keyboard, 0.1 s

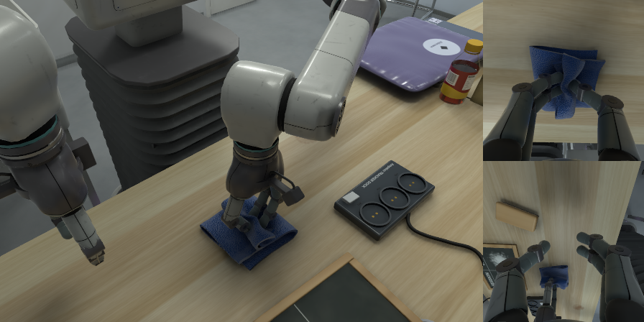R -200 376 263, 0 100 0, -66 0 76, 41, tips 0 -29 145, 12 28 147, -12 28 147. L 12 480 368, -1 100 0, -77 -1 -64, 7, tips 0 17 144, 12 -8 145, -12 -7 146. Camera 517, -1 69 73, 100 2 0

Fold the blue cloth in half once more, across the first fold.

R> x1 L> a5 r1 s4 k1 j1 z49 thumb 0 2 0 index 0 -2 0 middle 0 -4 0
